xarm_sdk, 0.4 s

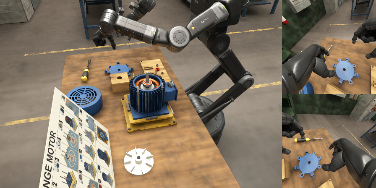R 507 -16 194, 25 23 -94, 69 -73 0, 42, tips 15 8 124, 15 86 125, 6 44 74, -10 40 66, -22 39 60. L 604 79 195, -25 -23 -94, -68 73 0, 41, tips 15 -8 124, 15 -84 125, 6 -44 74, -10 -40 66, -22 -39 59. Base. Camera 634 1110 702, -15 -76 -64, -98 20 -1
right.set_servo_cartesian([507.5, -16.2, 194.5, 179.7, -19.8, 43.4])
right.set_gripper_position(369)
right.move_thumb(14.9, 8.2, 124.4)
right.move_index(15.1, 86.3, 125.3)
right.move_middle(6.2, 43.6, 74.4)
right.move_ring(-9.7, 40.1, 66.2)
right.move_little(-21.6, 39.3, 59.6)
left.set_servo_cartesian([604.0, 79.4, 195.0, -180.0, -19.9, -136.8])
left.set_gripper_position(360)
left.move_thumb(15.1, -8.4, 124.2)
left.move_index(15.5, -84.2, 125.2)
left.move_middle(5.8, -43.9, 74.2)
left.move_ring(-9.8, -40.3, 66.0)
left.move_little(-21.6, -39.3, 59.4)
base.move(0.0, 0.0, 0.0)

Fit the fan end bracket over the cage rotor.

right.set_servo_cartesian([505.5, 0.2, 126.7, 179.9, -20.1, 42.9])
right.set_gripper_position(184)
right.move_thumb(15.0, 14.7, 123.6)
right.move_index(15.4, 77.9, 125.5)
right.move_middle(6.2, 42.6, 74.3)
right.move_ring(-10.7, 40.0, 66.0)
right.move_little(-20.4, 39.3, 59.5)
left.set_servo_cartesian([605.9, 95.2, 127.6, -180.0, -19.8, -136.7])
left.set_gripper_position(231)
left.move_thumb(14.5, -19.9, 124.7)
left.move_index(15.0, -72.8, 125.7)
left.move_middle(5.9, -44.0, 74.2)
left.move_ring(-9.7, -40.3, 66.1)
left.move_little(-20.6, -39.3, 59.4)
base.move(0.0, 0.1, 0.0)
